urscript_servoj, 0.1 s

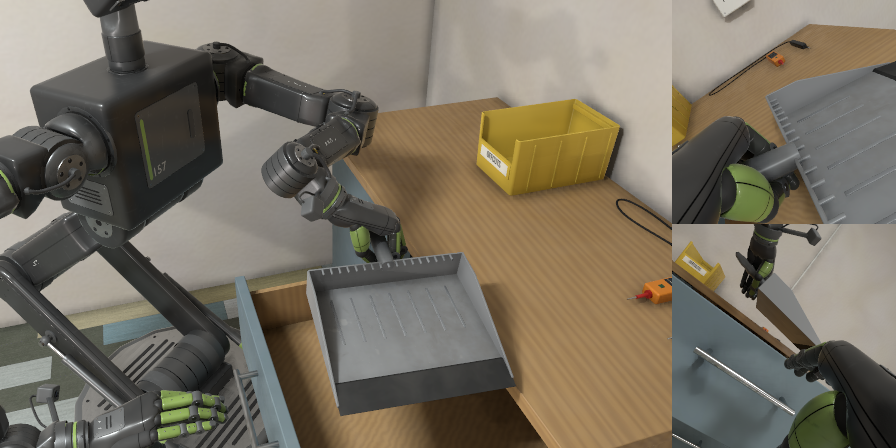R joints -4 94 -47 100 -140 -54 -154, 383 -361 78, 53 52 -67, 47 47 74, 96, tips 15 -12 123, 21 106 124, 4 106 125, -13 107 122, -28 104 102. L joints 83 0 -80 87 34 -112 110, 536 -53 200, 25 -4 -97, -80 -58 -18, 0, tips 13 -51 119, 21 -48 123, 3 -52 124, -12 -56 120, -26 -65 109. Torso joints 248. Camera 824 -786 814, -38 74 -55, 89 45 0
servoj([-0.0655, 1.6344, -0.8138, 1.7375, -2.4395, -0.9339, -2.6842]) # right
rq_move(0) # right
set_thumb([0.015, -0.012, 0.123]) # right
set_index([0.021, 0.106, 0.124]) # right
set_middle([0.004, 0.106, 0.125]) # right
set_ring([-0.013, 0.107, 0.122]) # right
set_little([-0.028, 0.104, 0.102]) # right
servoj([1.4569, -0.0076, -1.3957, 1.5158, 0.5931, -1.9532, 1.9286]) # left
rq_move(255) # left
set_thumb([0.013, -0.051, 0.119]) # left
set_index([0.021, -0.048, 0.123]) # left
set_middle([0.003, -0.052, 0.124]) # left
set_ring([-0.012, -0.056, 0.120]) # left
set_little([-0.026, -0.065, 0.109]) # left
set_torso([0.248])

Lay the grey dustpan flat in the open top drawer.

servoj([-0.0659, 1.6292, -0.8130, 1.7341, -2.4432, -0.9337, -2.6840]) # right
servoj([1.4852, -0.0633, -1.4522, 1.4842, 0.6453, -1.9664, 2.0258]) # left
rq_move(254) # left
set_thumb([0.029, -0.076, 0.103]) # left
set_index([0.020, -0.030, 0.113]) # left
set_middle([0.005, -0.044, 0.120]) # left
set_ring([-0.012, -0.056, 0.119]) # left
set_torso([0.251])
